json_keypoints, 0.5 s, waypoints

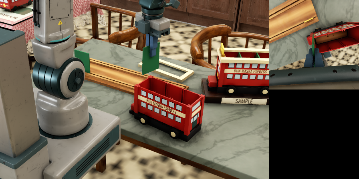R 360 -125 231, 0 1 -100, -32 -95 -1, 3. Base. Camera -647 -652 774, 74 43 -52, 51 -86 1
{"arm": {"points": [359.7, -125.7, 351.2, 364.0, -113.9, 231.3, 356.5, -136.0, 231.1]}, "base": [0.0, 0.0, 0.000]}

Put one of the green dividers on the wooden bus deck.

{"arm": {"points": [331.9, -177.9, 339.2, 333.5, -167.9, 219.2, 330.9, -188.0, 219.3]}}
